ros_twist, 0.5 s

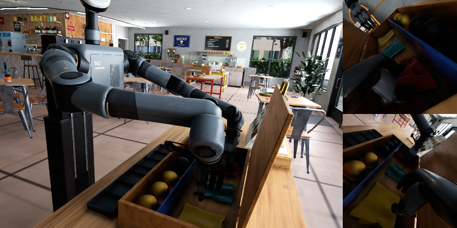R 656 -269 138, 0 0 -100, 5 100 0, 40, tips 17 18 123, 26 75 124, 6 75 124, -15 75 121. L 660 119 31, 0 0 -100, 1 100 0, 56, tips 16 -12 124, 27 -85 125, 6 -85 124, -16 -82 121. Base. Camera 750 -802 495, -35 90 -26, 93 37 6

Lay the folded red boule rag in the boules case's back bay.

right_twist: {linear: {x: 0.000, y: 0.000, z: 0.000}, angular: {x: 0.00, y: 0.00, z: 0.00}}
right_gripper: {position: 0.040}
right_thumb: {thumb_x: 0.000, thumb_y: 0.000, thumb_z: 0.000}
right_index: {index_x: 0.000, index_y: 0.000, index_z: 0.000}
right_middle: {middle_x: 0.000, middle_y: 0.000, middle_z: 0.000}
right_ring: {ring_x: 0.000, ring_y: 0.000, ring_z: 0.000}
left_twist: {linear: {x: -0.002, y: 0.001, z: 0.017}, angular: {x: 0.00, y: 0.00, z: 0.00}}
left_gripper: {position: 0.056}
left_thumb: {thumb_x: 0.000, thumb_y: 0.000, thumb_z: 0.000}
left_index: {index_x: 0.000, index_y: 0.009, index_z: 0.000}
left_middle: {middle_x: 0.000, middle_y: 0.008, middle_z: 0.000}
left_ring: {ring_x: 0.000, ring_y: 0.000, ring_z: 0.000}
cmd_vel: {linear: {x: 0.000, y: 0.000}, angular: {z: 0.000}}
